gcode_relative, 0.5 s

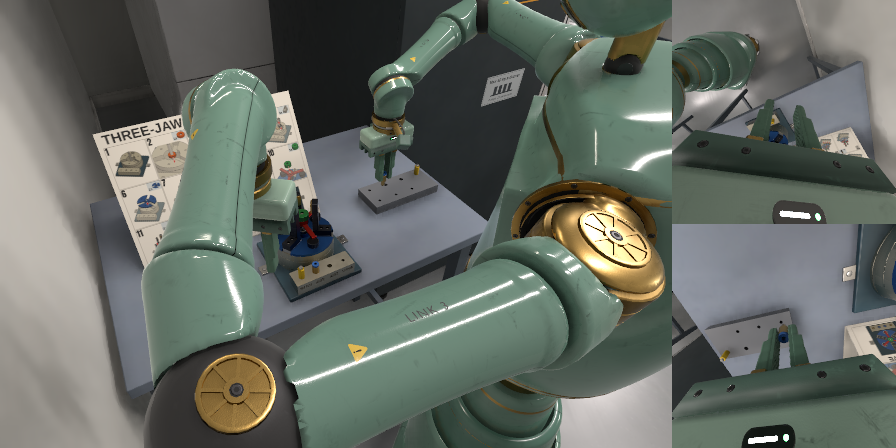R 392 -209 121, 0 0 -100, 57 82 -1, 14. L 399 262 277, -1 0 -100, 96 28 -1, 28. Base. Camera 136 562 685, 33 -67 -67, -90 -44 0

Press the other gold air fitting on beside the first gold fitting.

T1 G91 G1 X7.6 Y115.0 Z8.5 A-0.4 B0.1 C0.0 S0.0
